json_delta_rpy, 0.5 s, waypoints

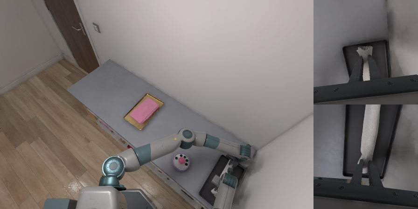R 681 183 73, 6 -4 -100, 77 -64 7, 17. L 812 345 76, 9 0 -100, 77 -64 7, 16. Base. Camera 302 42 1283, -1 56 -83, 100 0 -1

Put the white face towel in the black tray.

{"right": {"position": {"x": -7.1, "y": 6.1, "z": -6.2}, "rotation": {"roll": -5.1, "pitch": -5.8, "yaw": 0.2}, "grip": 0.11}, "left": {"position": {"x": -6.7, "y": 4.7, "z": -7.0}, "rotation": {"roll": -5.0, "pitch": -5.9, "yaw": -0.3}, "grip": 0.10}, "base": {"forward": -0.2, "left": -0.2, "turn_left": -0.1}}
